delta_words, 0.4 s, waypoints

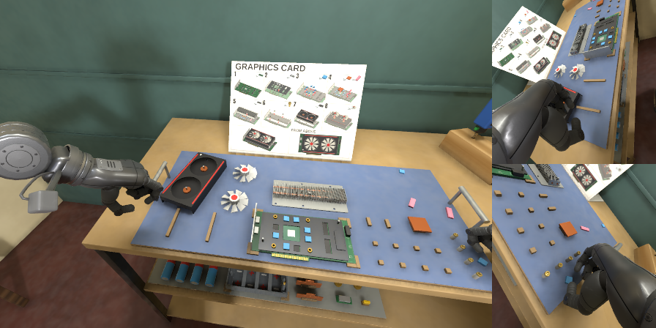R 510 493 223, 0 100 0, -33 0 94, 11, tips 18 29 106, 18 65 108, 6 43 74, -10 41 66, -21 39 60. L -234 393 297, 0 100 0, -85 0 -53, 10, tips 17 -29 107, 18 -65 108, 7 -43 74, -10 -40 66, -22 -39 60. Base. Camera 516, -1 68 74, 100 2 0

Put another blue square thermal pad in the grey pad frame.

R right 1 down 17 near 1 cw 1 close 1t500500500i500500500m500500499l500500500 L right 0 open 1t500500500i500500500m500500500r500500499l501500499 B500500500
